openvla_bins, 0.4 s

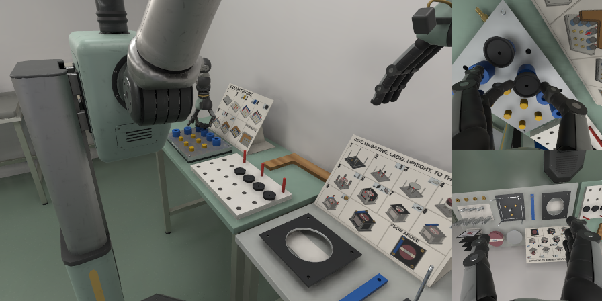R 312 -67 414, -1 90 45, -50 -39 77, 126, tips 0 -75 145, 23 74 147, 0 74 147, -23 74 147. L -116 -147 1508, -1 90 44, 97 12 -23, 43, tips 0 31 145, 23 -77 146, 0 -29 146, -23 -84 143. Base. Camera 622, 1 -89 -45

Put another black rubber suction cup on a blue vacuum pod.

128 128 128 128 128 128 255 128 128 128 128 128 128 128 128 128 128 128 128 128 132 130 128 128 128 57 128 128 128 128 128 128 128 128 128 128 128 128 128 128 128
